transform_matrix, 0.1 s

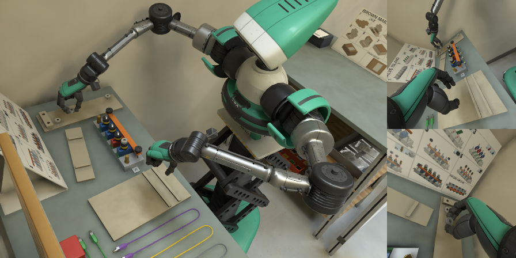R 602 -361 922, 0 0 -100, 97 -22 0, 16, tips 15 32 125, 23 63 125, 7 63 125, -9 40 59, -21 40 53. L 446 92 1013, 1 -1 -100, -28 96 -1, 34, tips 15 -23 124, 23 -71 125, 6 -71 125, -10 -40 66, -21 -39 60. Base. Camera 800 638 1801, -46 -57 -68, -85 50 16
right matrix: 0.223 0.975 0.002 0.602 0.975 -0.223 -0.002 -0.361 -0.001 0.002 -1.000 0.922; gripper: 0.016; thumb: 0.015 0.032 0.125; index: 0.023 0.063 0.125; middle: 0.007 0.063 0.125; ring: -0.009 0.040 0.059; little: -0.021 0.040 0.053
left matrix: -0.960 -0.280 0.014 0.446 -0.280 0.960 -0.010 0.092 -0.010 -0.013 -1.000 1.013; gripper: 0.034; thumb: 0.015 -0.023 0.124; index: 0.023 -0.071 0.125; middle: 0.006 -0.071 0.125; ring: -0.010 -0.040 0.066; little: -0.021 -0.039 0.060
base: 0.000 0.000 0.000

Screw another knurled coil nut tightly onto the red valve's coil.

right matrix: 0.172 0.985 0.002 0.578 0.985 -0.172 -0.001 -0.318 -0.001 0.002 -1.000 0.942; gripper: 0.001; thumb: 0.015 0.042 0.122; index: 0.023 0.059 0.124; middle: 0.006 0.057 0.123; ring: -0.010 0.041 0.058
left matrix: -0.960 -0.280 0.013 0.445 -0.280 0.960 -0.010 0.092 -0.010 -0.013 -1.000 1.012; thumb: 0.015 -0.022 0.124; little: -0.022 -0.039 0.059
